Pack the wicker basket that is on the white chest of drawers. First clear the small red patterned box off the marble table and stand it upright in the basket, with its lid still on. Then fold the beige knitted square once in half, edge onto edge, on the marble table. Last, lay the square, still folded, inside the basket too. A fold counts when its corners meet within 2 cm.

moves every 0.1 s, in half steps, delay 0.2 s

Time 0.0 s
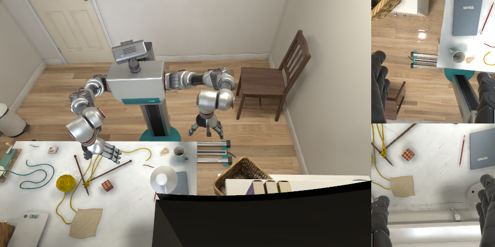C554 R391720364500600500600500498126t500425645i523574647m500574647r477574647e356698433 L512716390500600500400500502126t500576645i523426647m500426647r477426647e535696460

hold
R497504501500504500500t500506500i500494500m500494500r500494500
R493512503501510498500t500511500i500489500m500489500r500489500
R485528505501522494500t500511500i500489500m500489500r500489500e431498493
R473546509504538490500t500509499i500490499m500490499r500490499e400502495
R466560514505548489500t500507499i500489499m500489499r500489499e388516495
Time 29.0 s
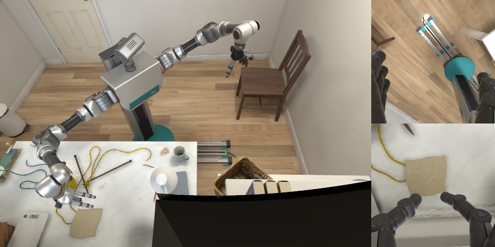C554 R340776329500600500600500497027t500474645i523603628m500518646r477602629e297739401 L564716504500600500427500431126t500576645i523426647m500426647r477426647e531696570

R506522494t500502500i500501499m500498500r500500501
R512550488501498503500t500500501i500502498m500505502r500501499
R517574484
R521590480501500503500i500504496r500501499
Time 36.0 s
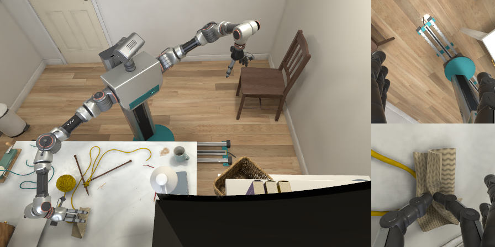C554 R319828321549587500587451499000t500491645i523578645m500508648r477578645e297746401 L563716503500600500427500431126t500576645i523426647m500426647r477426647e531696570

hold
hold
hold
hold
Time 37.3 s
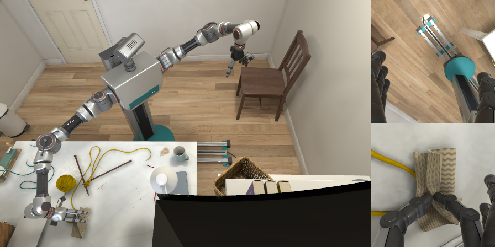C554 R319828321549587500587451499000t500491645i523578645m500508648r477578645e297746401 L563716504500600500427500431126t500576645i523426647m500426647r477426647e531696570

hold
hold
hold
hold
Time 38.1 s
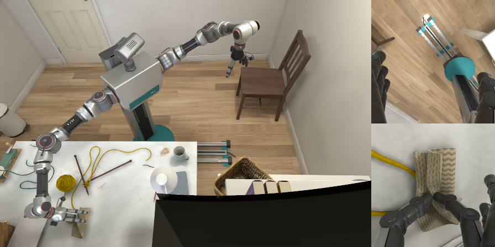C554 R319828321549587500587451499000t500491645i523578645m500508648r477578645e297746401 L563716503500600500427500431126t500576645i523426647m500426647r477426647e531696570

hold
hold
hold
hold
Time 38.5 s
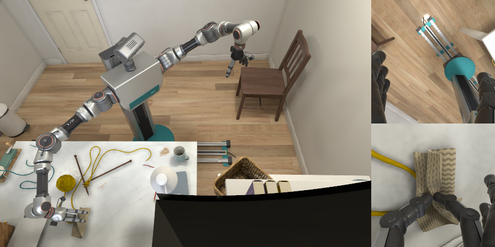C554 R319828321549587500587451499000t500491645i523578645m500508648r477578645e297746401 L563716503500600500427500431126t500576645i523426647m500426647r477426647e531696570

hold
hold
hold
hold
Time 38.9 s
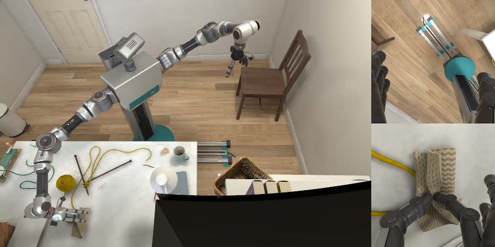C554 R319828321549587500587451499000t500491645i523578645m500508648r477578645e297746401 L563716504500600500427500431126t500576645i523426647m500426647r477426647e531696570

hold
hold
hold
hold
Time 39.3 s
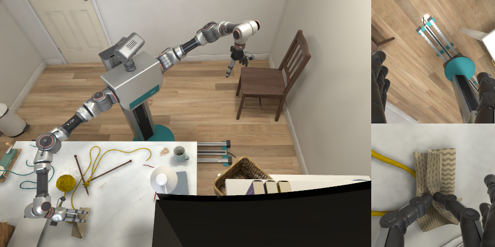C554 R319828321549587500587451499000t500491645i523578645m500508648r477578645e297746401 L563716503500600500427500431126t500576645i523426647m500426647r477426647e531696570

hold
hold
hold
hold
hold
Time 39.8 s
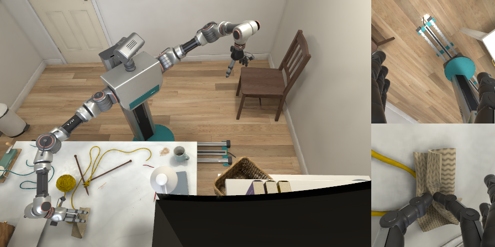C554 R319828321549587500587451499000t500491645i523578645m500508648r477578645e297746401 L563716503500600500427500431126t500576645i523426647m500426647r477426647e531696570

hold
hold
hold
hold
hold
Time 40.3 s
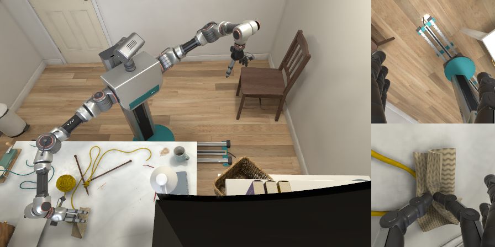C554 R319828321549587500587451499000t500491645i523578645m500508648r477578645e297746401 L563716503500600500427500431126t500576645i523426647m500426647r477426647e531696570

hold
hold
hold
hold
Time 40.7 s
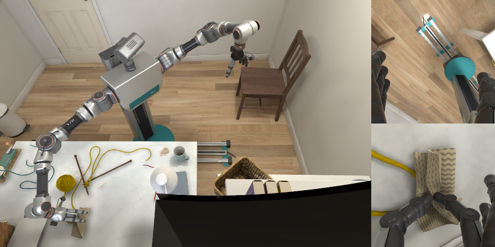C554 R319828321549587500587451499000t500491645i523578645m500508648r477578645e297746401 L563716504500600500427500431126t500576645i523426647m500426647r477426647e531696570

R500498500t500509496i500501499m500484492r500501500
R500496500t500503497i500510495m500493495r500510495
R499496502t500494499i500520488m500505498r500519489
R499496502t500491500m500509499r500519488
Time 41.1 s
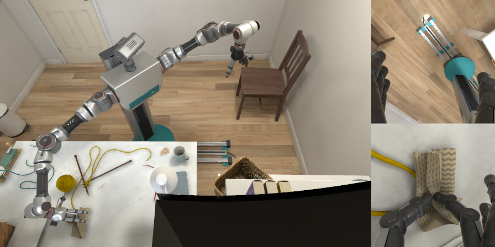C554 R319827321549587500587451499000t500490645i523579645m500508648r477579644e297746401 L563716503500600500427500431126t500576645i523426647m500426647r477426647e531696570

Rt500491500i500513491m500510499r500515489
Ri500508493m500507500r500506494
Rt500498500m500503500r500504497
Rr500503497
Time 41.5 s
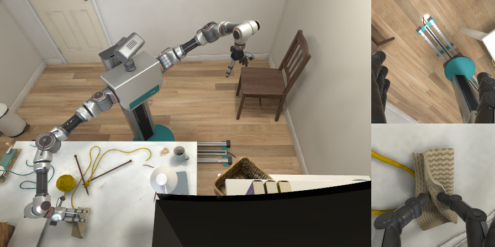C554 R319827321549587500587451499017t500482645i523600632m500517646r477600631e296746401 L563716504500600500427500431126t500576645i523426647m500426647r477426647e531696570

hold
R500498500
R499484497499500509500
R500470496499500521500
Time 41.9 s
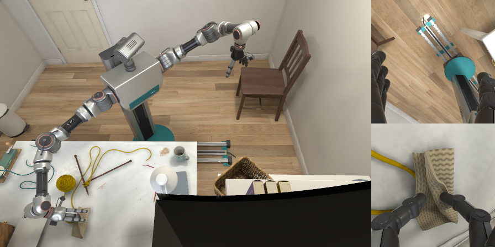C554 R319827321549587500587451499018t500482645i523602629m500517646r477602629e296746401 L563716504500600500427500431126t500576645i523426647m500426647r477426647e531696570

R510458492500500531500
R521456485500500538500
R535458477502500543500
R546464472502502543500r500500501
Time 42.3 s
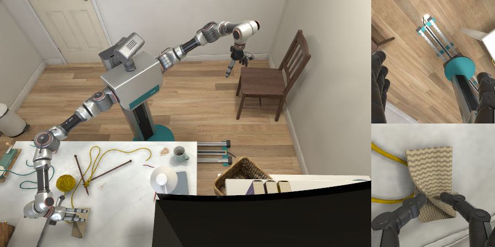C554 R320820320534594500594466499018t500482645i523602629m500517646r477603629e294745403 L563716504500600500427500431126t500576645i523426647m500426647r477426647e531696570

R543472475500500538500
R535480481498500529500
R520488491500500516500
hold
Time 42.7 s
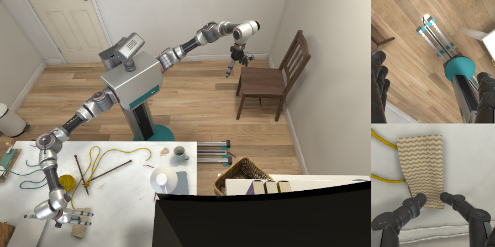C554 R328813315505600500600495499018t500482645i523602629m500517646r477603629e303743396 L564717503500600500427500431126t500576645i523426647m500426647r477426647e531696570

hold
hold
hold
hold
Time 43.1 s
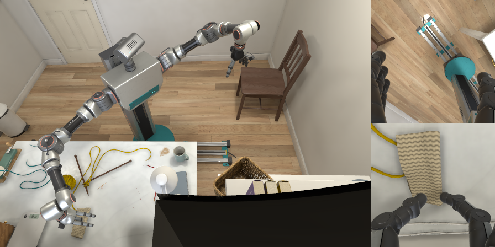C554 R329812314501600500600499499018t500482645i523602629m500517646r477601630e304743396 L563716503500600500427500431126t500576645i523426647m500426647r477426647e531696570

Rt500497501i500499501m500502501r500500499
Rt500483505i500492507m500516505r500493505
Rt500464506i500482513m500531505r500485511
Rt500451500i500476515m500546500r500479512
Rt500460497i500479512m500537497r500484508
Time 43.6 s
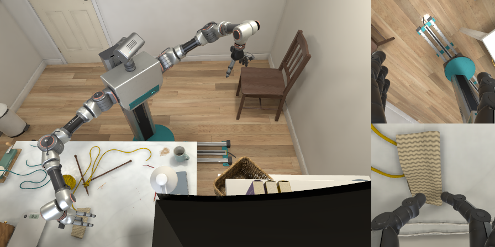C554 R329812314501600500600499499036t500473648i523598633m500526650r477595636e304743396 L563716504500600500427500431126t500576645i523426647m500426647r477426647e531696570

Rt500475495i500487506m500527495r500492503
Rt500485495r500499499
Rr500503497
Rt500495498
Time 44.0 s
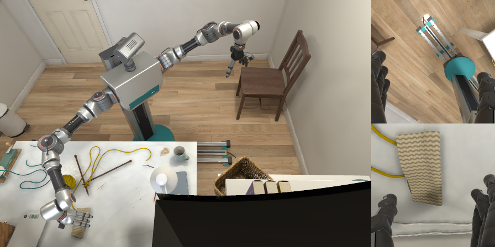C554 R329812314501600500600499499125t500429647i523574647m500572648r477571650e304743396 L563716504500600500427500431126t500576645i523426647m500426647r477426647e531696570

R500504500t500503499i500495500m500495499r500496497
R499508502t500510500i500489500m500489500r500490499
R497514501t500511500i500489500m500489500r500490500
R496516502t500510499i500489499m500490499r500490499
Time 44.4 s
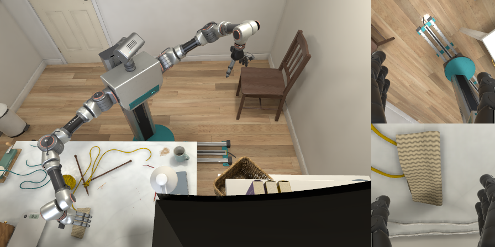C554 R329812314501600500600499499124t500428646i523570647m500570647r477570647e304743396 L563716504500600500427500431126t500576645i523426647m500426647r477426647e531696570

R498516503t500507499i500489499m500490499r500490499
R498516503t500506500i500489500m500489500r500490500
R498516503499500502500t500506500i500487500m500488500r500488500
R498516503t500507500i500487500m500488500r500488500
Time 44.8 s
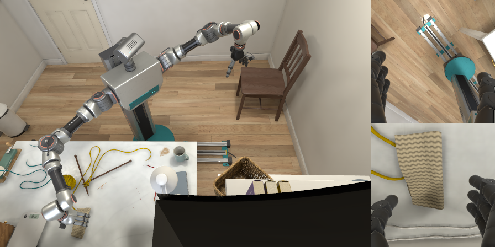C554 R329816315501600500600499499096t500440645i523553646m500554647r477554647e303744396 L563716504500600500427500431126t500576645i523426647m500426647r477426647e531696570

R496516502t500508500i500488500m500488500r500489500
R496516502t500509499i500488500m500488500r500488500
R499516502t500510499i500488500m500488500r500488500
R498516503502500501500t500510500i500488500m500488500r500488500
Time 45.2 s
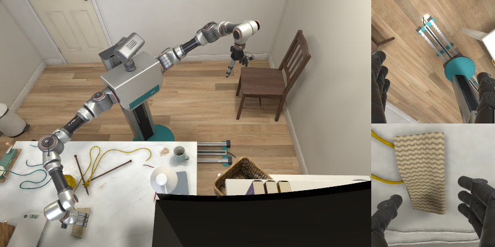C554 R328819315500600500600500499077t500447645i523540646m500541647r477542647e303744396 L563716504500600500427500431126t500576645i523426647m500426647r477426647e531696570

R498516503t500511500i500495500m500495500r500490500
R499518502t500510500i500495500m500495500r500495500
R499520502t500512500m500496500r500496500
R499520502t500512500
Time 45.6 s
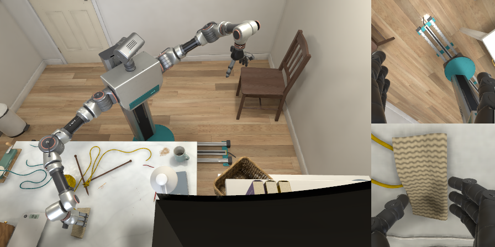C554 R328823316499600500600501499055t500458645i523529647m500530647r477529647e304745396 L564716503500600500427500431126t500576645i523426647m500426647r477426647e531696570

R500522500t500501500r500498500
R501522498t500505499i500496499m500496499r500496499
R500522500t500504500i500499500m500499500r500500499
R500520500t500504500i500499500m500499500r500498500
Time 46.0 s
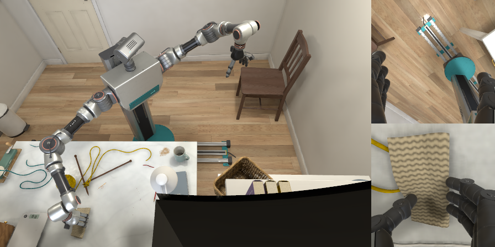C554 R328828316500600500600500499042t500467645i523526646m500526647r477526647e305746395 L563716504500600500427500431126t500576645i523426647m500426647r477426647e531696570

R500514500t500508498i500497499m500496499r500496499
Rt500513497i500494499m500493499r500493499
Rt500510497
Rt500505499
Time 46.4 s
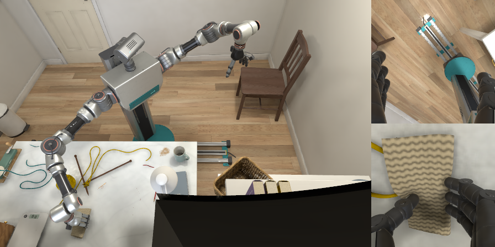C554 R328831316500600500600500499033t500473644i523523646m500523646r477523646e306746395 L563716504500600500427500431126t500576645i523426647m500426647r477426647e531696570

Rt500500501r500498500
Rt500498502i500499501r500499501
Rt500504502i500500501m500496500r500501501
Rt500509498m500492497
Rt500511497
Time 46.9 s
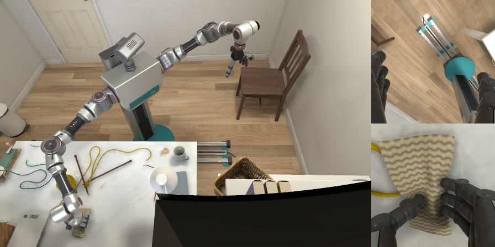C554 R328831316500600500600500499022t500479643i523519646m500518645r477518646e305746395 L564716504500600500427500431126t500576645i523426647m500426647r477426647e531696570

Rt500511497m500493498
Rt500510497m500493497
R500502500t500509497m500493497
Rt500510497
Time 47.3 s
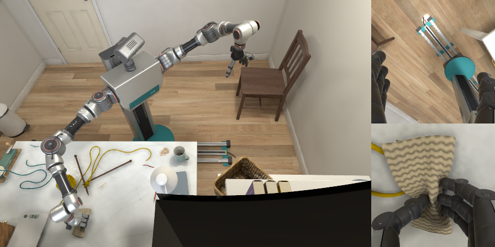C554 R328831316500600500600500499008t500488642i523519646m500513644r477519646e305746395 L563716504500600500427500431126t500576645i523426647m500426647r477426647e531696570

hold
Rt500510496
Rt500510496
Rt500510496m500493497
Rt500510496
Rt500511495
R500498500t500511495m500493497
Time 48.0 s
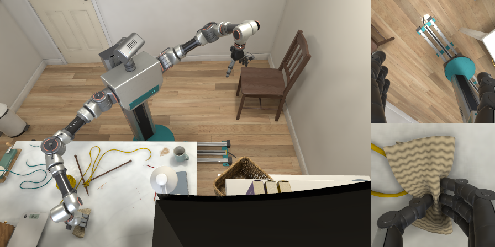C554 R328831316500600500600500499005t500493642i523519646m500516644r477519646e305746395 L563716504500600500427500431126t500576645i523426647m500426647r477426647e531696570

R500490500
R500480500t500511495
R500468500m500493497
R501462498t500511494
R500462500
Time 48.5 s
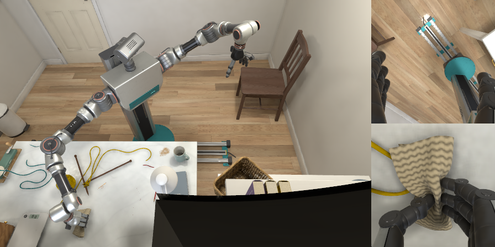C554 R327828316500600500600500499005t500495642i523519646m500517644r477519646e304746396 L563716503500600500427500431126t500576645i523426647m500426647r477426647e531696570

R500472500m500493497
R500486500
hold
hold
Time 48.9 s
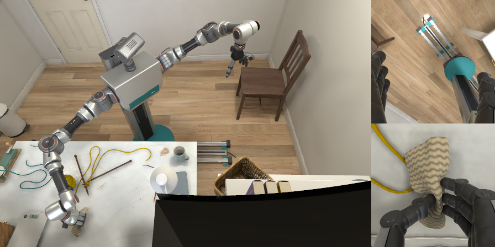C554 R328821316500600500600500499005t500496641i523519646m500519643r477519646e303745396 L563716504500600500427500431126t500576645i523426647m500426647r477426647e531696570

hold
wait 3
R501498498
R500488500
R500476500
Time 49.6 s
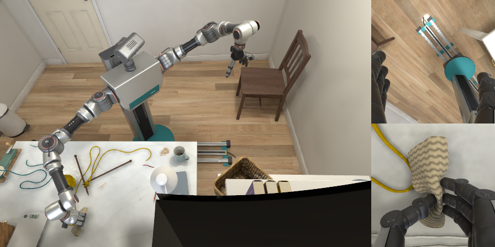C554 R328821316500600500600500499005t500497641i523519646m500519643r477519646e303745396 L563716503500600500427500431126t500576645i523426647m500426647r477426647e531696570

R500466500
R500458500
R500460500
R500470500
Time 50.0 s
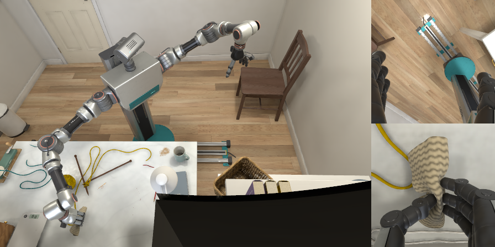C554 R328815316500600500600500499005t500497641i523519646m500519643r477519646e302744397 L563716504500600500427500431126t500576645i523426647m500426647r477426647e531696570

R498484499
hold
R500500500
hold
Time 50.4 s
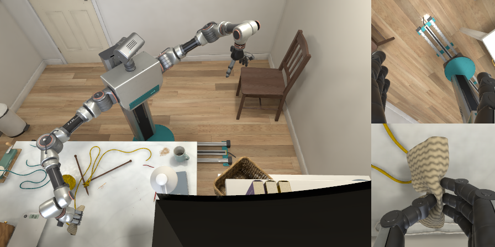C554 R327810316500600500600500499005t500497641i523519646m500519643r477519646e301743397 L563716504500600500427500431126t500576645i523426647m500426647r477426647e531696570

hold
hold
hold
hold
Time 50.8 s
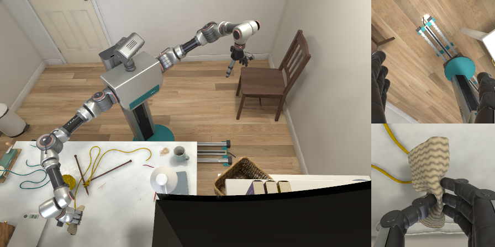C554 R328810316500600500600500499005t500497641i523519646m500519643r477519646e301743397 L563716503500600500427500431126t500576645i523426647m500426647r477426647e531696570

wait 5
R501498503
R507488511500498500500
R517474522497494501500
R530456539497492501500
R539440555497490501500
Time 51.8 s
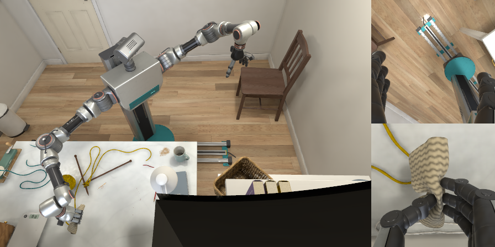C554 R330806320499600499600501501005t500497641i523519646m500519643r477519646e299743399 L563716503500600500427500431126t500576645i523426647m500426647r477426647e531696570

R547432562496488500500
R547430564496488500500m500493497
R547430564497488501500
R547430564498488499500
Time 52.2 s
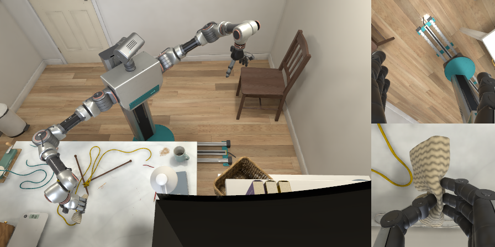C554 R339793331499600495600501509005t500497641i523519646m500520643r477519646e292743405 L563716504500600500427500431126t500576645i523426647m500426647r477426647e531696570

R549430565498488499500
R549430565497488501500
R551432566499488502500
R553434570500490500500
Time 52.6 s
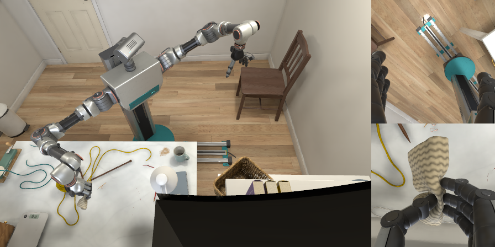C554 R349778345500600491598502518005t500498640i523519646m500520643r477519646e289742408 L563716504500600500427500431126t500576645i523426647m500426647r477426647e531696570

R553438570500490500500
R553440570499490502500
R555440571499492502500
R555442571500492500500
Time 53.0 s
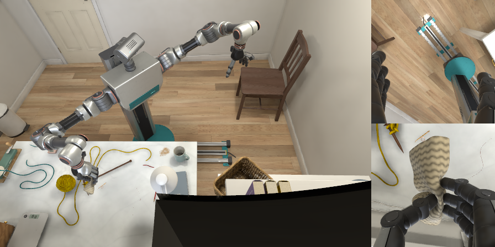C554 R360764361499599489597503525005t500498640i523519646m500520643r477519646e292740405 L563716503500600500427500431126t500576645i523426647m500426647r477426647e531696570

R547450562500492500500e527476479
R538458549500492500500e521468485 Le499498502
R534462544500494500500e520458491
R541450556500492500500
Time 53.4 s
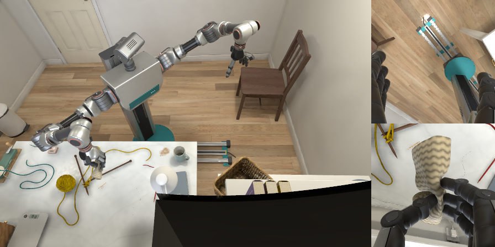C554 R370754373499599487595504530005t500498640i523519646m500520643r477519646e297736401 L564716504500600500428500431126t500576645i523426647m500426647r477426647e531695570

R550440568499492502500
R554440573499492502500m500493498
R551442569499490502500e540434489
R540456553500492500500e533442497
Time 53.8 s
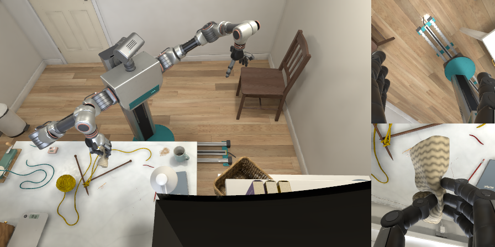C554 R379742387499599485593506535005t500498640i523519646m500521643r477519646e304724398 L563716504500600500427500431126t500576645i523426647m500426647r477426647e531695570

R529470537500496500500e525460497
R516482519
hold
R500500500
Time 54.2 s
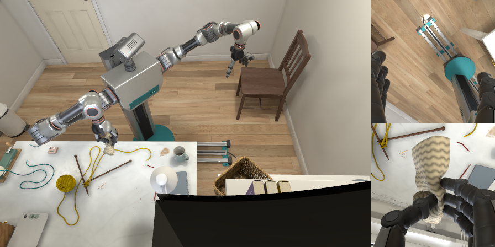C554 R386735396499599484592507538005t500498640i523519646m500521643r477519646e309714398 L563716504500600500427500431126t500576645i523426647m500426647r477426647e531695570

hold
hold
hold
R500500500500498500500
hold
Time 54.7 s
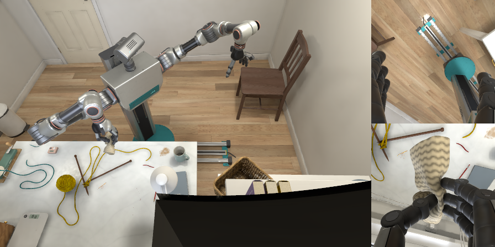C554 R386735396499599484592507538005t500498640i523519646m500521643r477519646e309714397 L563716504500600500427500431126t500576645i523426647m500426647r477426647e531696570

hold
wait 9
B501501500
B505504501
B510510503
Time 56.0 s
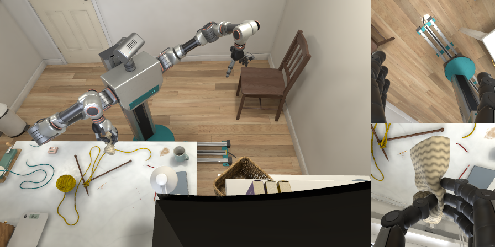C554 R386735396500599484592507539005t500498640i523519646m500521643r477519646e310714397 L563716503500600500427500431126t500576645i523426647m500426647r477426647e531696570

B515516506
B521520507
B527525509
B532530510
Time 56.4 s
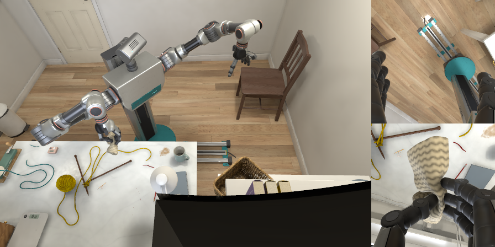C554 R394735396500599484591506540005t500498640i523519646m500521643r477519646e320714396 L570716505500600500428500430126t500576645i523426647m500426647r477426647e539696572

B536533512
B540537513
B544540514
B548541515
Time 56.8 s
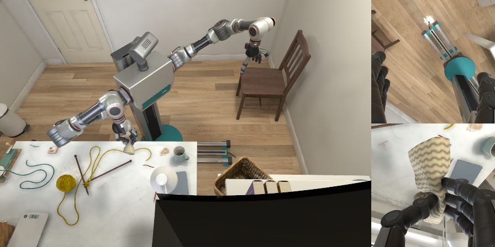C554 R422735394501599484590506544005t500498640i523519646m500521643r477519646e346714392 L594716511500600500431500428126t500576645i523426647m500426647r477426647e558696576

B550543516
B552545516
B555544516
B556544517
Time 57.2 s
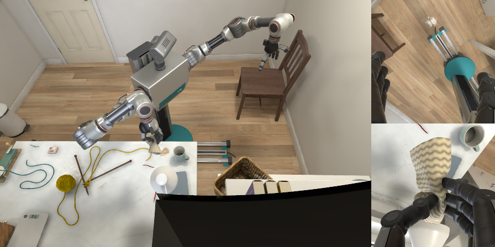C554 R453735393501599484588507547005t500498640i523519646m500521643r477519646e381714388 L620716517500600500434500425126t500576645i523426647m500426647r477426647e585696581

B556544517
B556542517
B554540516
B552538515
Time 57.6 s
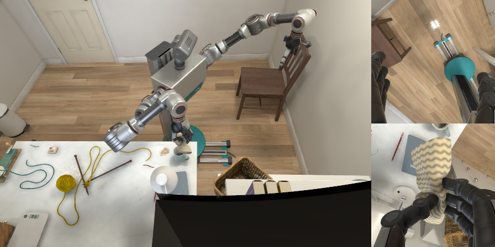C554 R491735393502599484585507552005t500498640i523519646m500521643r477519646e420714383 L652717524500600500438500422126t500576645i523426647m500426647r477426647e613696587

B550535515
B547532514
B543529512
B539525511
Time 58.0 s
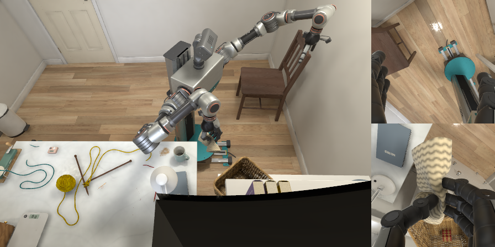C554 R525735393502599484583507556005t500499640i523519646m500521643r477519646e453714379 L679717532500600500442500419126t500576645i523426647m500426647r477426647e637696591

B534521510
B528518508
B522514506
B516509504
